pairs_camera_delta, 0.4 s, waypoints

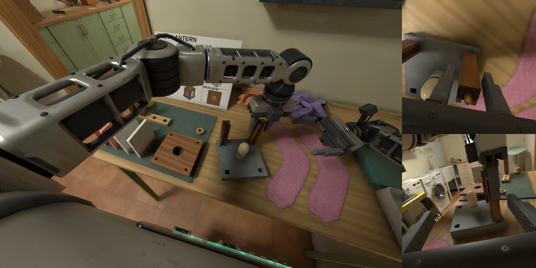R 325 4 415, -100 4 -2, -4 -79 62, 110. L 200 -21 465, -1 62 79, 100 -4 3, 40. Base. Head 14 52. Camera 470, 0 -62 -79

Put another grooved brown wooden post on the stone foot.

R: position x=+0 y=+0 z=+0 | L: position x=+0 y=-3 z=-4 rotation rx=+0.2 ry=+0.1 rz=-0.1 | base forward=+0 left=+0 turn_left=+0.0
